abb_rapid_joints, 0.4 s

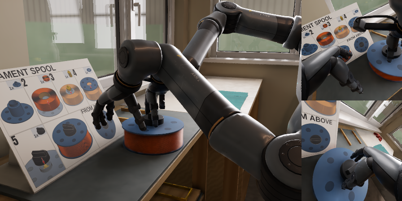R joints 107 19 -100 90 89 -96 149, 546 59 95, 0 0 -100, 50 -87 0, 84, tips 17 -4 123, 28 97 125, 6 97 125, -13 40 66. L joints 16 55 -6 122 62 -76 34, 556 241 132, -5 -30 -95, -99 17 0, 96, tips 17 13 122, 29 -106 123, 6 -107 125, -18 -107 121. Torso joints 573. Camera 212 872 361, 38 -90 -23, -92 -39 -1
T_ROB_R: MoveAbsJ [107.0,18.6,-99.7,90.1,88.5,-95.6,149.4], vmax, fine, tool0;
T_ROB_R: g_MoveTo 83.7;
T_ROB_R: Set_thumb [16.6,-3.5,123.5];
T_ROB_R: Set_index [28.1,96.8,124.8];
T_ROB_R: Set_middle [5.6,96.7,124.7];
T_ROB_R: Set_ring [-13.1,40.1,66.3];
T_ROB_L: MoveAbsJ [16.2,55.2,-5.6,122.4,62.5,-76.3,33.8], vmax, fine, tool0;
T_ROB_L: g_MoveTo 96.0;
T_ROB_L: Set_thumb [16.5,12.7,121.6];
T_ROB_L: Set_index [29.1,-106.3,123.4];
T_ROB_L: Set_middle [5.6,-107.0,124.8];
T_ROB_L: Set_ring [-18.0,-107.0,121.4];
Set_torso [572.7];

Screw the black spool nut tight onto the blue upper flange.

T_ROB_R: MoveAbsJ [108.2,23.5,-102.0,98.8,80.6,-88.1,139.7], vmax, fine, tool0;
T_ROB_R: g_MoveTo 83.6;
T_ROB_R: Set_thumb [16.6,-4.2,123.4];
T_ROB_R: Set_index [28.0,96.9,124.7];
T_ROB_R: Set_middle [5.6,97.1,124.7];
T_ROB_R: Set_ring [-13.4,40.9,65.5];
T_ROB_L: MoveAbsJ [16.2,55.1,-5.7,122.3,62.4,-76.2,33.8], vmax, fine, tool0;
T_ROB_L: Set_thumb [16.6,12.5,121.6];
T_ROB_L: Set_index [28.8,-105.8,123.3];
T_ROB_L: Set_middle [5.6,-106.5,124.2];
T_ROB_L: Set_ring [-18.0,-106.2,121.2];
